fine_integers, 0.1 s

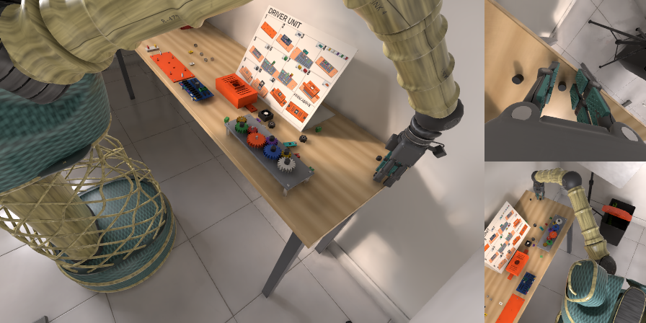R 771 -696 24, -1 0 -100, -92 -39 1, 32. Base. Camera 128 -789 568, 42 50 -75, 81 -58 7
77144,-69611,2440,26132,-17385,-118,3203,0,0,0

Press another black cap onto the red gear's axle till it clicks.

77152,-69599,2234,26127,-17374,-119,3203,4,6,3
